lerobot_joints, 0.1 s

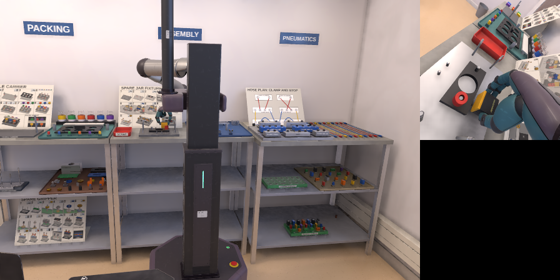R joints -48 92 -66 89 118 94 -137, 513 167 59, -2 1 -100, -1 100 1, 35, tips 16 22 124, 23 71 125, 6 71 125, -10 43 56, -22 41 51. Torso joints 842. Base. Camera -1489 186 472, 96 -15 -25, -15 -99 3
{"j1.pos": -48.5, "j2.pos": 91.7, "j3.pos": -66.3, "j4.pos": 89.2, "j5.pos": 117.7, "j6.pos": 93.9, "j7.pos": -136.7, "grip.pos": 36, "thumb_x.pos": 15.5, "thumb_y.pos": 21.6, "thumb_z.pos": 124.0, "index_x.pos": 22.8, "index_y.pos": 71.3, "index_z.pos": 125.5, "middle_x.pos": 6.5, "middle_y.pos": 71.3, "middle_z.pos": 124.9, "ring_x.pos": -9.8, "ring_y.pos": 43.0, "ring_z.pos": 56.0, "little_x.pos": -21.8, "little_y.pos": 41.5, "little_z.pos": 50.7, "t1.pos": 842.0, "forward.pos": 0.0, "left.pos": 0.0, "turn_left.pos": 0.0}

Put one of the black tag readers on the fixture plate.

{"j1.pos": -48.2, "j2.pos": 92.2, "j3.pos": -65.7, "j4.pos": 88.8, "j5.pos": 118.1, "j6.pos": 93.4, "j7.pos": -136.9, "grip.pos": 21, "thumb_x.pos": 16.4, "thumb_y.pos": 41.3, "thumb_z.pos": 119.2, "index_x.pos": 21.7, "index_y.pos": 60.4, "index_z.pos": 123.3, "middle_x.pos": 6.1, "middle_y.pos": 61.5, "middle_z.pos": 121.8, "ring_x.pos": -10.0, "ring_y.pos": 42.8, "ring_z.pos": 55.9, "little_x.pos": -21.1, "little_y.pos": 40.7, "little_z.pos": 51.2, "t1.pos": 842.0, "forward.pos": 0.0, "left.pos": 0.0, "turn_left.pos": 0.0}
